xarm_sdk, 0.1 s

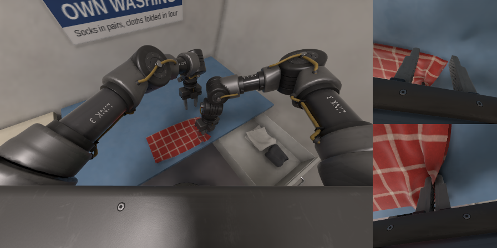R 452 -96 813, -2 5 -100, 47 -88 -6, 4. L 596 -25 867, -19 -5 -98, 43 -90 -3, 49. Base. Head 0 57. Camera 119 0 1413, 54 0 -84, 0 -100 0
right.set_servo_cartesian([452.4, -95.6, 813.3, -176.7, -0.4, 28.3])
right.set_gripper_position(30)
left.set_servo_cartesian([595.7, -25.2, 866.7, -178.0, 10.9, 25.6])
left.set_gripper_position(381)
base.move(0.0, 0.0, 0.0)
head.move(0.1, 57.2)

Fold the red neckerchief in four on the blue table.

right.set_servo_cartesian([449.6, -92.7, 810.1, -176.6, -0.3, 28.3])
right.set_gripper_position(44)
left.set_servo_cartesian([596.3, -25.1, 866.6, -178.0, 10.9, 25.6])
